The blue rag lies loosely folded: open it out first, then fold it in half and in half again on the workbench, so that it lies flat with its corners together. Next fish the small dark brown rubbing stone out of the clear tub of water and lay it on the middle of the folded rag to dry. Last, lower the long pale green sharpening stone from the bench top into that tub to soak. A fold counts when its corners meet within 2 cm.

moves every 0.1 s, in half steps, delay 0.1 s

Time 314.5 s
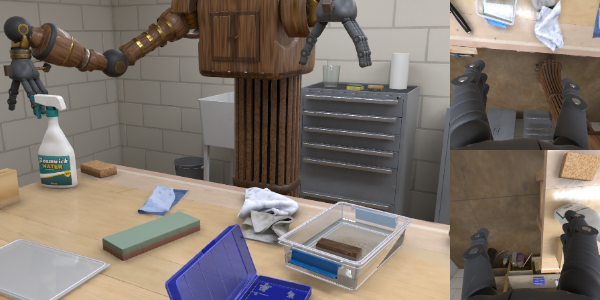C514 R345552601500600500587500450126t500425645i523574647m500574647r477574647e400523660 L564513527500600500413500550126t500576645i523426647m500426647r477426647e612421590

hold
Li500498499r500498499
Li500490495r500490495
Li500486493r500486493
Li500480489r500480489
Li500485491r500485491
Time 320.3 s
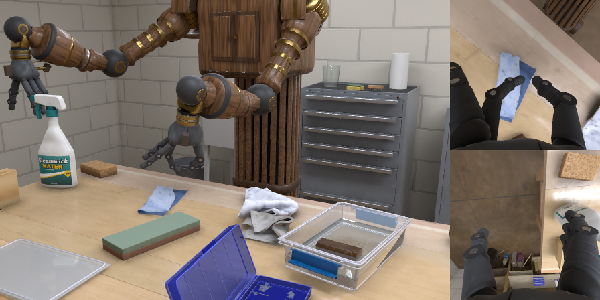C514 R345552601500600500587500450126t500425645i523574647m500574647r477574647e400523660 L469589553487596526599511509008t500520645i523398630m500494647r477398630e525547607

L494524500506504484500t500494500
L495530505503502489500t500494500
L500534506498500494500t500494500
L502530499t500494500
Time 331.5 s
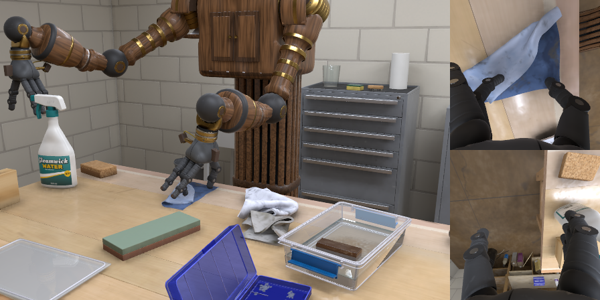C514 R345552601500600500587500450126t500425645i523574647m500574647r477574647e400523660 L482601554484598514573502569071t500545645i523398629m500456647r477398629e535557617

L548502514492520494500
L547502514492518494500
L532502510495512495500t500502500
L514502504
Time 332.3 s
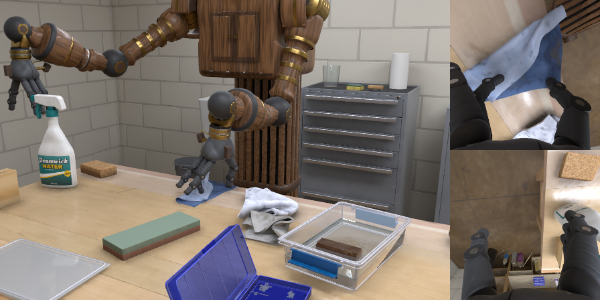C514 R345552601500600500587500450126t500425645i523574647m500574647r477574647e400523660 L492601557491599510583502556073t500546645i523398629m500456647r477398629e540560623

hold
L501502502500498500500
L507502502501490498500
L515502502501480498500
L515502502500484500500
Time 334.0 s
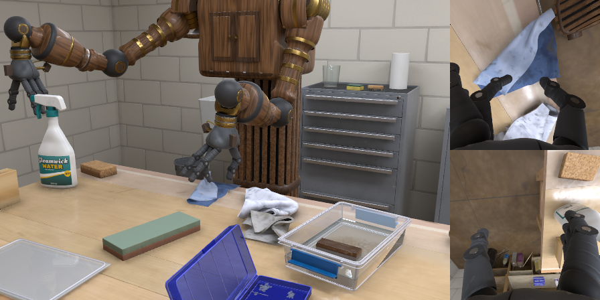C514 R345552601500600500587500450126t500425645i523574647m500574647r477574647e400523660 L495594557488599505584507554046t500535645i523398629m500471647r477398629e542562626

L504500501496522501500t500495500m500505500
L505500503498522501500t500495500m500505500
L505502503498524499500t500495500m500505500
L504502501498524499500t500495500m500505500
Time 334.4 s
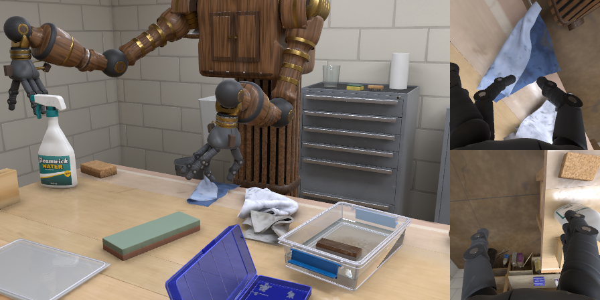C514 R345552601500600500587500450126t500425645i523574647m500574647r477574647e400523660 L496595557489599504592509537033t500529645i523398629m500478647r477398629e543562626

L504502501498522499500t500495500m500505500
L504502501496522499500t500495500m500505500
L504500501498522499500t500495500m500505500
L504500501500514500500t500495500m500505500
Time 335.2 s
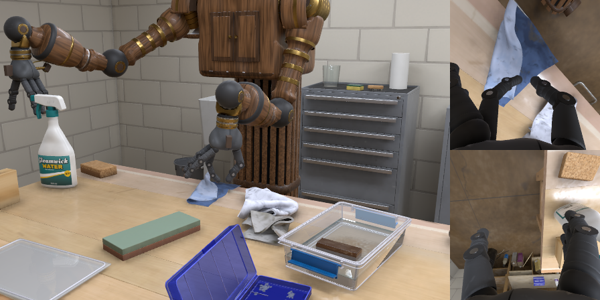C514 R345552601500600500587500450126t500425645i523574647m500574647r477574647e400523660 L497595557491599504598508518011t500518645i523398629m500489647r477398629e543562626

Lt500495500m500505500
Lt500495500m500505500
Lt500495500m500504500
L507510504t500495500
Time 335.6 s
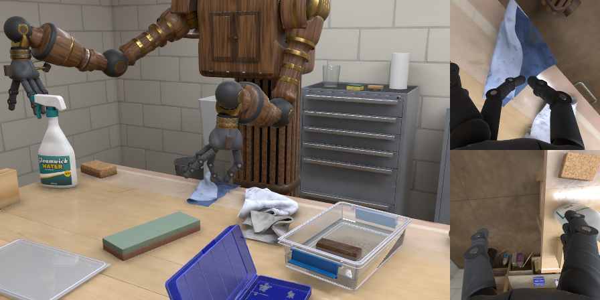C514 R345552601500600500587500450126t500425645i523574647m500574647r477574647e400523660 L497595557491599504598508518000t500512645i523398629m500495647r477398629e543562626

L515526510498500499500t500495500
L515530510t500495500
L507522504498500499500t500497499i500500501m500506498r500500501
L502514501t500497498i500502502m500507497r500502502
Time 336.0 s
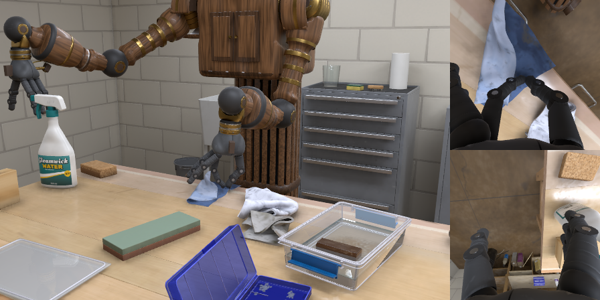C514 R345552601500600500587500450126t500425645i523574647m500574647r477574647e400523660 L500600559491600503598508518000t500509646i523398629m500494647r477398629e545563629

Lt500496498m500510496
L493502498504500499500t500498499m500506497
L486502496508500498500t500499499i500499499m500502498r500499499
L486502496508500498500t500508500i500498498m500490499r500498498
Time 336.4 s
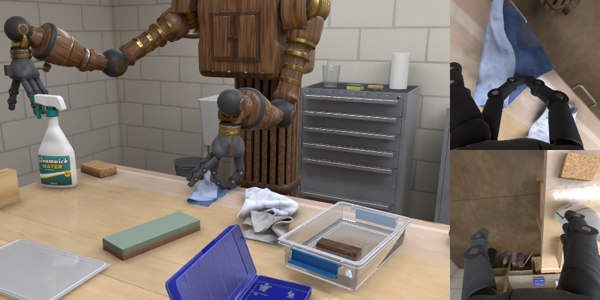C514 R345552601500600500587500450126t500425645i523574647m500574647r477574647e400523660 L499601558493600505598506518000t500509645i523400631m500495647r477400631e544563628

L491502498506500498500t500503500i500498498m500496500r500498498
L492502500504500499500t500510500m500490500
L494500500504500499500t500506501m500496501
L494500500t500515500m500489500
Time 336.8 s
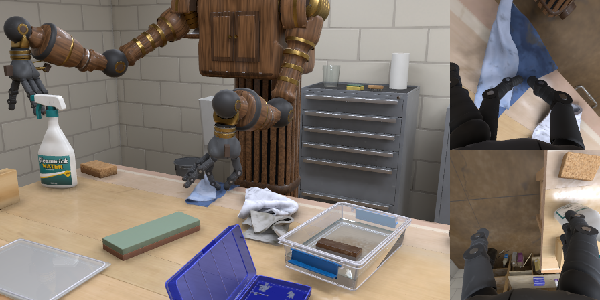C514 R345552601500600500587500450126t500425645i523574647m500574647r477574647e400523660 L497601558494599509598504518011t500515644i523398629m500487647r477398629e542562625

L493500498502500501500t500509501m500497500
L493500498502500501500t500516500m500490500
L496500499502500499500t500510500m500496500
L494500500502500499500t500517500m500489500
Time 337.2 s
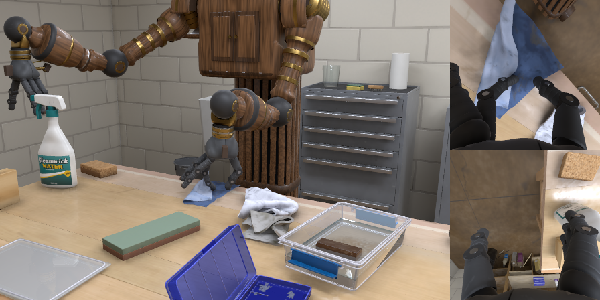C514 R345552601500600500587500450126t500425645i523574647m500574647r477574647e400523660 L495601557494599510598504518031t500527644i523398629m500479647r477398629e541561624

L494500500502500499500t500511500m500495500
L494500500504500501500t500515499m500491500
L493500498t500510499
L495500497t500511499m500492500
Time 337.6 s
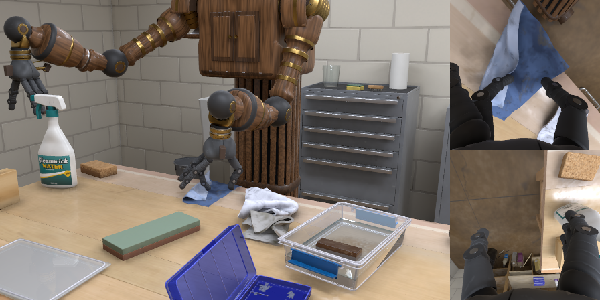C514 R345552601500600500587500450126t500425645i523574647m500574647r477574647e400523660 L494601557494599513598503518051t500540644i523398629m500471647r477398629e540560623

L494500500502500499500t500500501m500493500
L494498500t500497501m500493500
L494498500502500501500t500497501m500494500
L494498500502500501500t500499501m500495500
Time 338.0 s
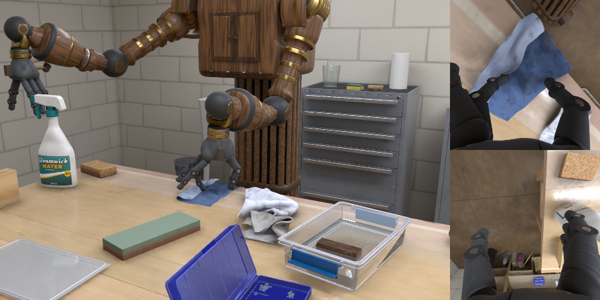C514 R345552601500600500587500450126t500425645i523574647m500574647r477574647e400523660 L493601557494599514598503518062t500543644i523398629m500463647r477398629e539560622

L493500498
L493500498502500499500t500503500m500495500
L494500500t500502500m500497500
L494500500502500501500t500506500m500494500
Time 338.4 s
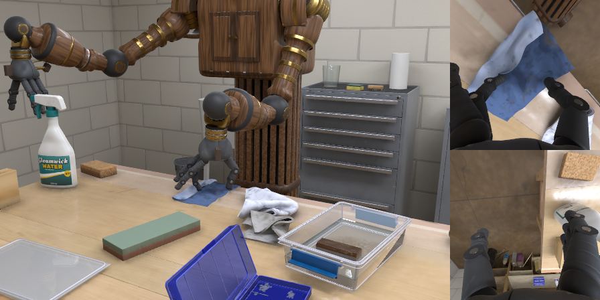C514 R345552601500600500587500450126t500425645i523574647m500574647r477574647e400523660 L491601557494599516598503518069t500544645i523398629m500458647r477398629e538559620

L493498498t500503500m500498500
L495500497t500508500m500493500
L496500499502500501500t500503500m500497500
L494498500t500508500m500493500
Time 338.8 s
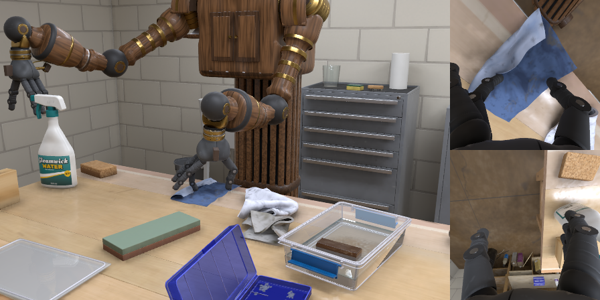C514 R345552601500600500587500450126t500425645i523574647m500574647r477574647e400523660 L490601556494598517598503518080t500550645i523398629m500452647r477398629e537558619

L494500500t500504500m500498500
L494500500t500508500m500493500
L494500500502500499500t500501500m500498500
L494500500t500508500m500492500
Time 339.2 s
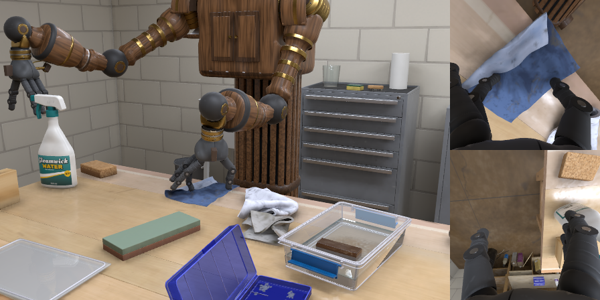C514 R345552601500600500587500450126t500425645i523574647m500574647r477574647e400523660 L488601556494598518598503518091t500555645i523398629m500447647r477398629e536557618

L493498498t500503500m500498500
L495498497t500511499m500492500
L496500499502500501500t500504499m500498499
L494500500t500508500m500492500
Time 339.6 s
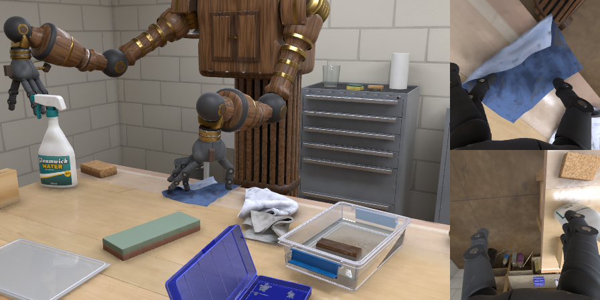C514 R345552601500600500587500450126t500425645i523574647m500574647r477574647e400523660 L487601556494598519598503518102t500561645i523398629m500442647r477398629e535557617

L494498500t500500501m500498499
L494498500t500506500m500492500
L494500500t500501500m500499500
L493500498502500499500t500506500m500492500
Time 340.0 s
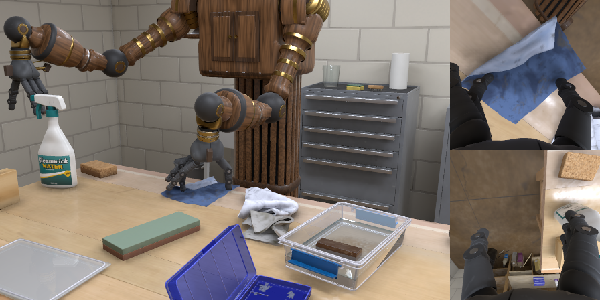C514 R345552601500600500587500450126t500425645i523574647m500574647r477574647e400523660 L485601556493598520598503518114t500566645i523398629m500435647r477398629e534556616

L495498497t500503500m500499500
L496498499t500508500m500493500
L494500500t500505500m500495500
Lt500504500
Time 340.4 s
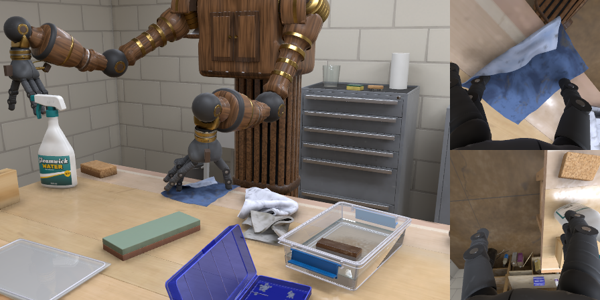C514 R345552601500600500587500450126t500425645i523574647m500574647r477574647e400523660 L484601555494598520598502518126t500572645i523398629m500429647r477398629e534555615

L498498501
L501488502499500504500t500501500
L502472501496500509500t500498500m500502500
L504462501494498514500t500489500m500511500
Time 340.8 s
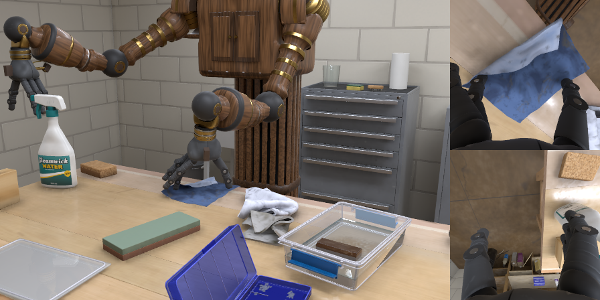C514 R345552601500600500587500450126t500425645i523574647m500574647r477574647e400523660 L484598555490598519598506518126t500574645i523398629m500427647r477398629e534556616

L504458501491498519500t500488500m500512500
L503470503492498515500t500489500m500511500
L501486502t500492499m500511499
Lt500494500m500511500
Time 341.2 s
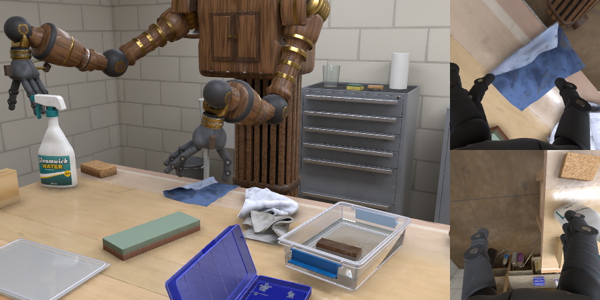C514 R345552601500600500587500450126t500425645i523574647m500574647r477574647e400523660 L484592555481597514597516519102t500561645i523398629m500442647r477398629e537558619

Lt500495500m500511500
Lt500494500m500512500
Lt500492500m500512500
Lt500491500m500512500
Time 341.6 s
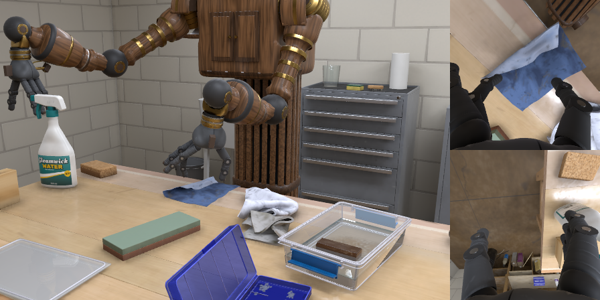C514 R345552601500600500587500450126t500425645i523574647m500574647r477574647e400523660 L484592555481597514597516519081t500555645i523398629m500456647r477398629e537558618

Lt500491500m500511500
Lt500491500m500505500
Lt500491500m500504500
Lt500491500
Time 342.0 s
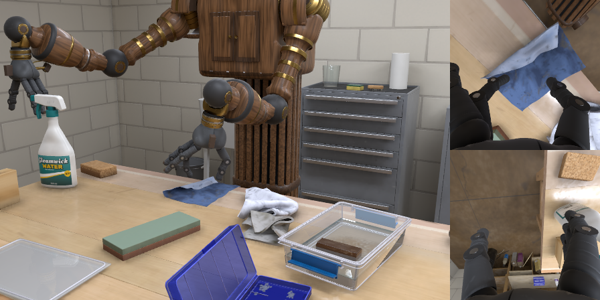C514 R345552601500600500587500450126t500425645i523574647m500574647r477574647e400523660 L484592555481597514597516519064t500546646i523398629m500465647r477398629e537558618

R501496502 L500496500t500491500
R501482502e500484500 L501484502t500500499m500504499e500484500
R500466500e500466500 L501466502t500497499i500501501m500509498r500501501e500466500
R500456500e500456500 L502456501t500499500i500499500m500501500r500499500e502456499
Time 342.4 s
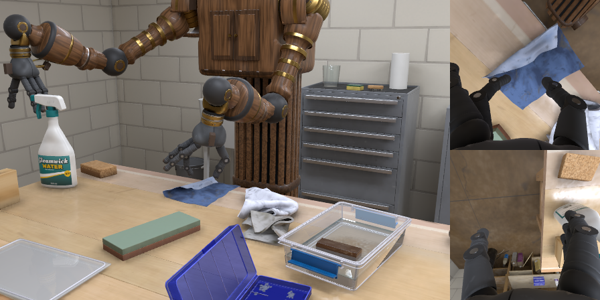C514 R345550601500600500587500450126t500425645i523574647m500574647r477574647e400522660 L484589555481597514597516519054t500540645i523398629m500468646r477398629e537557618

R502458501e500458500 L502458501t500495500i500500501m500503500r500500501e502458499
R502468501e500468500 L500470500m500495501e502466499
R502486499 L500486500i500501501r500501501
hold
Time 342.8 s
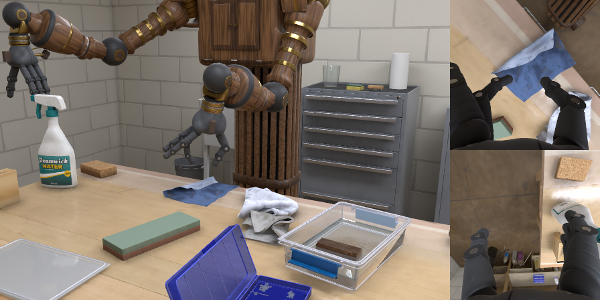C514 R345542601500600500587500450126t500425645i523574647m500574647r477574647e400513660 L484582555481597514597516519049t500536645i523397629m500470646r477397629e537548618

L500500500
hold
hold
L507504509501504502500t500496500m500504500
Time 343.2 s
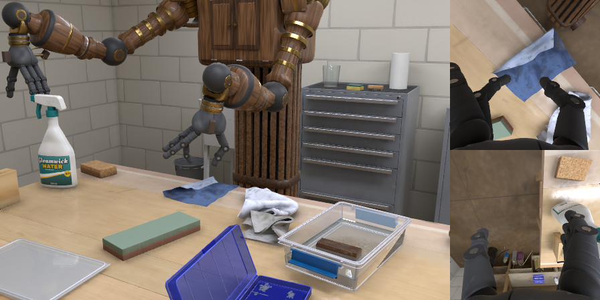C514 R345542601500600500587500450126t500425645i523574647m500574647r477574647e400513660 L484582555481597514597516519050t500535645i523398629m500467647r477398629e537548618

L513512515499508502500t500495500m500505500
L515516517499510502500t500495500m500505500
L513516515499510502500t500495500m500505500
L515516515500510500500t500495500m500505500
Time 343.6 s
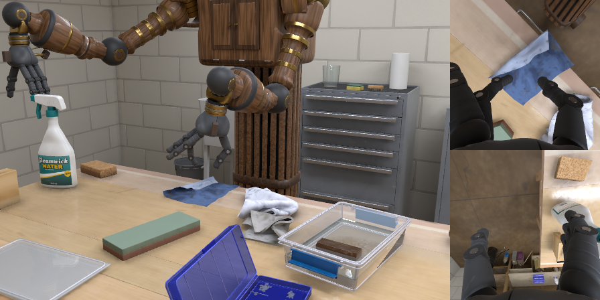C514 R345542601500600500587500450126t500425645i523574647m500574647r477574647e400513660 L487585558480597515598518512040t500530645i523398629m500473647r477398629e540550622

L515514517500510500500t500495500m500505500
L515514517500510500500t500494500m500505500
L513516517500510500500t500494500m500505500
L513516517500510500500t500494500m500505500
